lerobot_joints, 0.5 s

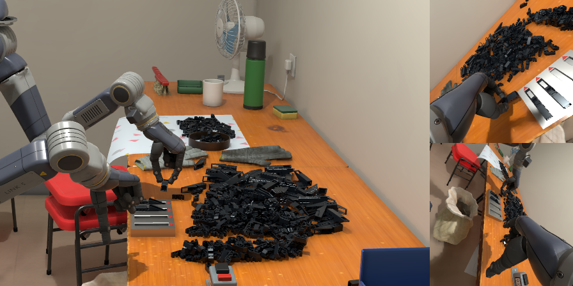R joints 88 40 -60 105 81 -94 -68, 405 -320 843, 26 3 -97, 41 90 14, 72, tips 15 -12 123, 16 105 124, 6 43 74, -9 40 67, -21 39 59. L joints -10 33 -20 95 -2 -96 23, 513 30 811, -8 1 -100, -99 10 8, 3, tips 15 -34 125, 16 -60 126, 6 -44 67, -10 -41 60, -22 -40 55. Torso joints 480. Base. Camera 413 -1566 1377, 13 95 -28, 99 -12 4
{"right_j1.pos": 88.3, "right_j2.pos": 40.5, "right_j3.pos": -60.2, "right_j4.pos": 105.1, "right_j5.pos": 81.3, "right_j6.pos": -93.8, "right_j7.pos": -68.0, "right_grip.pos": 75, "right_thumb_x.pos": 15.1, "right_thumb_y.pos": -12.3, "right_thumb_z.pos": 123.0, "right_index_x.pos": 15.5, "right_index_y.pos": 105.5, "right_index_z.pos": 123.8, "right_middle_x.pos": 5.9, "right_middle_y.pos": 43.2, "right_middle_z.pos": 74.1, "right_ring_x.pos": -9.4, "right_ring_y.pos": 40.1, "right_ring_z.pos": 66.6, "right_little_x.pos": -21.0, "right_little_y.pos": 39.4, "right_little_z.pos": 59.3, "left_j1.pos": -10.0, "left_j2.pos": 32.8, "left_j3.pos": -20.1, "left_j4.pos": 94.7, "left_j5.pos": -2.3, "left_j6.pos": -95.8, "left_j7.pos": 23.3, "left_grip.pos": 3, "left_thumb_x.pos": 15.4, "left_thumb_y.pos": -33.7, "left_thumb_z.pos": 124.5, "left_index_x.pos": 15.9, "left_index_y.pos": -59.9, "left_index_z.pos": 125.6, "left_middle_x.pos": 6.2, "left_middle_y.pos": -44.0, "left_middle_z.pos": 67.2, "left_ring_x.pos": -9.5, "left_ring_y.pos": -41.1, "left_ring_z.pos": 60.4, "left_little_x.pos": -21.6, "left_little_y.pos": -40.3, "left_little_z.pos": 55.0, "t1.pos": 480.3, "forward.pos": 0.0, "left.pos": 0.0, "turn_left.pos": 0.0}

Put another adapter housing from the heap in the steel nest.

{"right_j1.pos": 88.3, "right_j2.pos": 40.4, "right_j3.pos": -60.2, "right_j4.pos": 105.1, "right_j5.pos": 81.3, "right_j6.pos": -93.8, "right_j7.pos": -68.0, "right_grip.pos": 75, "right_thumb_x.pos": 14.9, "right_thumb_y.pos": -11.9, "right_thumb_z.pos": 123.1, "right_index_x.pos": 15.7, "right_index_y.pos": 105.6, "right_index_z.pos": 124.2, "right_middle_x.pos": 5.9, "right_middle_y.pos": 43.2, "right_middle_z.pos": 74.0, "right_ring_x.pos": -9.5, "right_ring_y.pos": 40.2, "right_ring_z.pos": 66.6, "right_little_x.pos": -20.9, "right_little_y.pos": 39.5, "right_little_z.pos": 59.3, "left_j1.pos": -10.5, "left_j2.pos": 37.7, "left_j3.pos": -22.2, "left_j4.pos": 87.9, "left_j5.pos": 19.0, "left_j6.pos": -91.6, "left_j7.pos": -6.1, "left_grip.pos": 0, "left_thumb_x.pos": 15.6, "left_thumb_y.pos": -38.0, "left_thumb_z.pos": 123.5, "left_index_x.pos": 16.4, "left_index_y.pos": -56.0, "left_index_z.pos": 124.4, "left_middle_x.pos": 6.1, "left_middle_y.pos": -43.8, "left_middle_z.pos": 67.5, "left_ring_x.pos": -9.5, "left_ring_y.pos": -41.2, "left_ring_z.pos": 60.2, "left_little_x.pos": -20.9, "left_little_y.pos": -39.9, "left_little_z.pos": 55.2, "t1.pos": 480.3, "forward.pos": -0.3, "left.pos": -0.1, "turn_left.pos": 0.0}
